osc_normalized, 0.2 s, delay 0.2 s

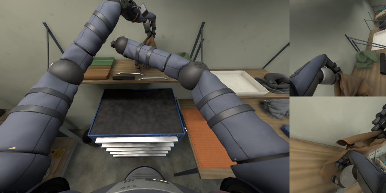R 686 19 1305, 15 -11 -98, 77 -61 19, 27, tips 15 26 124, 21 68 125, 4 68 125, -13 68 122, -28 70 109. L 715 -39 1472, 27 -28 -92, -65 66 -39, 0, tips 14 -41 125, 22 -52 126, 4 -51 126, -13 -47 121, -28 -49 109. Base. Head 0 49. Camera 129 0 1646, 66 0 -75, 0 -100 0

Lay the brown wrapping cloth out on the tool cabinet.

[0.006, 0.012, 0.005, -0.039, -0.048, 0.015, 0.43, 0.000, 0.000, 0.000, 0.000, 0.000, 0.000, 0.000, 0.000, 0.000, 0.000, 0.000, 0.000, 0.000, 0.000, 0.000, 0.000, 0.000, 0.000, 0.000, 0.000, 0.000, 1.00, 0.000, 0.000, 0.000, 0.000, 0.000, 0.000, 0.000, 0.000, 0.000, 0.000, 0.000, 0.000, 0.000, 0.000, 0.000, 0.000, 0.000, 0.000, 0.000, 0.000]
